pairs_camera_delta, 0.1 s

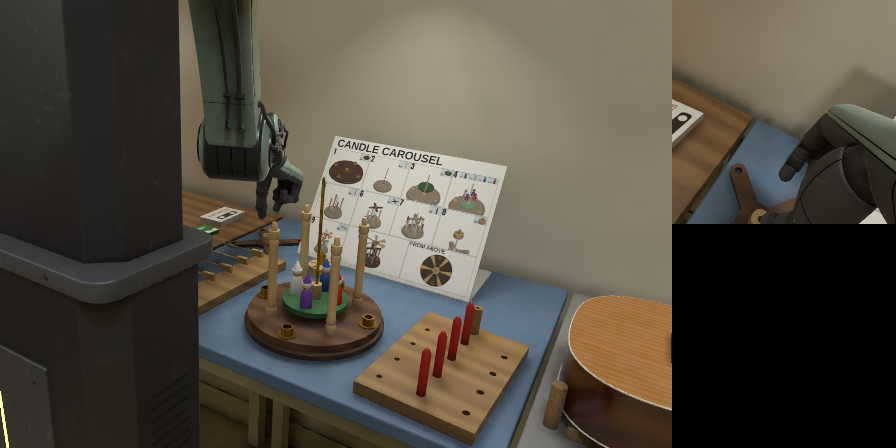R -158 -37 1362, -24 85 47, 51 -30 81, 22, tips 19 27 148, 20 85 150, 8 52 89, -13 48 80. Base. Camera 527, 7 -94 -34

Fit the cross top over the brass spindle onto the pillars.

position x=+0 y=+0 z=-1 thumb thumb_x=+0 thumb_y=+0 thumb_z=+0 index index_x=+0 index_y=-1 index_z=+0 middle middle_x=+0 middle_y=+0 middle_z=+0 ring ring_x=+0 ring_y=+1 ring_z=+0 | base forward=+0 left=+0 turn_left=+0.0
